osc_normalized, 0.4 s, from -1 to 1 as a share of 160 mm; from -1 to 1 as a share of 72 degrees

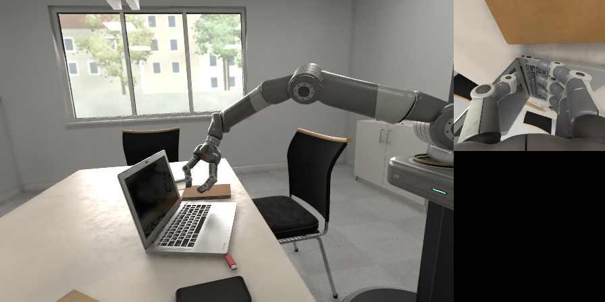R 754 -355 801, 44 34 -83, -87 40 -30, 26, tips 0 -25 175, 30 24 178, 0 24 178, -30 30 178. Camera 750 570 1120, -14 -97 -20, -99 15 -5

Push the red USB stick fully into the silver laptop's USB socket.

[0.029, 0.015, -0.169, 0.000, 0.000, 0.000, 0.60, 0.000, -0.022, 0.003, 0.000, 0.014, 0.002, 0.000, 0.014, 0.002, 0.000, -0.028, 0.003]
